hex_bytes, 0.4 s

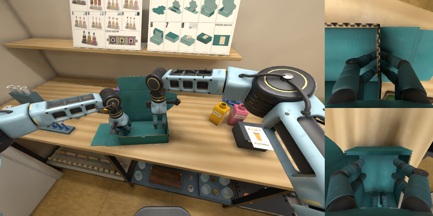R -14 405 348, 1 100 1, 6 1 -100, 61, tips 18 -39 131, 19 38 131, -19 38 131, -19 -38 131. L -204 482 336, 0 100 1, -100 0 -6, 0, tips 19 5 129, 19 -7 129, -19 -3 130, -19 8 130. Base. Head 0 43. Camera 498, 0 68 73, 100 0 0

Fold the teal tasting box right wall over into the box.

8618038B07F47F780A7428008008008008008008008008008008008008007FB7FF800800800FFF800800800800800800800800800800800800800800800800800
